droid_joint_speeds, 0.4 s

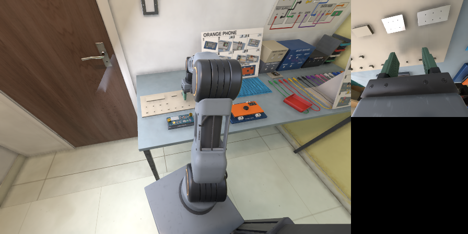R joints 26 22 96 1 62 -12, 476 -205 44, 0 1 -100, -25 -97 -1, 55. Torso joints 372. Base. Head -27 51. Camera 8 131 545, 56 -29 -77, -46 -89 0

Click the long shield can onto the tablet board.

[0.16, 0.39, -0.56, -0.01, 0.17, -0.17, 0.42, 0.000, 0.000, 0.000, 0.000, 0.00, 0.00]
